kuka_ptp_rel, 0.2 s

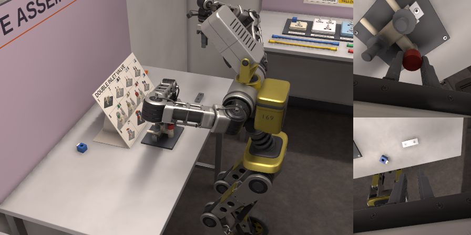R joints 143 64 -103 109 -56 115 -131, 321 -299 322, 0 0 -100, 1 -100 0, 22. L joints 106 27 -107 114 -81 75 -148, 367 66 75, 0 0 -100, -78 -63 0, 33. Torso joints 380. Base. Camera -211 1453 1190, 30 -76 -58, -94 -35 -2

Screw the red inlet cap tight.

R: PTP_REL {A1 0.17, A2 -0.29, A3 0.11, A4 -0.47, A5 0.19, A6 0.29, A7 -0.06}
L: PTP_REL {A1 0.11, A2 0.10, A3 0.37, A4 -0.04, A5 0.29, A6 0.38, A7 -9.15}
L: GRIP(1.5)
SET_torso({t1 -2.7})
